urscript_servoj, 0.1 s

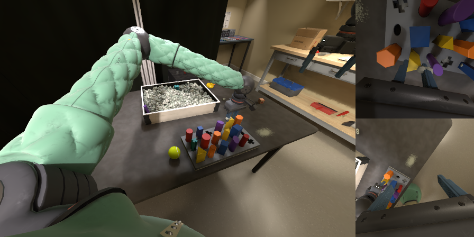R joints 91 45 -65 90 -90 115 -135, 834 -305 399, 0 0 -100, 0 -100 0, 110. L joints 104 22 -112 102 100 -71 -60, 733 -37 122, 0 0 -100, -70 72 1, 33. Torso joints 579. Base. Head 24 42. Camera 141 32 594, 67 31 -68, 41 -91 -1
servoj([1.5882, 0.7781, -1.1378, 1.5696, -1.5663, 2.0109, -2.3482]) # right
rq_move(0) # right
servoj([1.8233, 0.3882, -1.9605, 1.7881, 1.7392, -1.2410, -1.0425]) # left
rq_move(179) # left
set_torso([0.579])
set_base([0.000, 0.000, 0.0000])
set_head([0.4230, 0.7362])

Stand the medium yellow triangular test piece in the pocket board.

servoj([1.8183, 0.3911, -1.9643, 1.7940, 1.7212, -1.2298, -1.0349]) # left
rq_move(204) # left
set_base([0.000, 0.000, -0.0001])
